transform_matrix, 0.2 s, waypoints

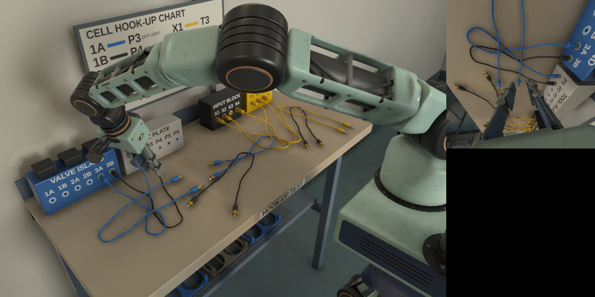R 565 269 100, 15 -40 -91, 94 35 0, 28. Base. Camera -90 613 620, 61 -56 -55, -69 -72 -4
matrix: -0.315 0.938 0.145 0.565 0.849 0.347 -0.399 0.269 -0.425 -0.002 -0.905 0.100; gripper: 0.028
base: 0.000 0.000 0.000

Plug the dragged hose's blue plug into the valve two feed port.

matrix: -0.120 0.991 0.057 0.571 0.871 0.133 -0.473 0.234 -0.476 -0.007 -0.879 0.097
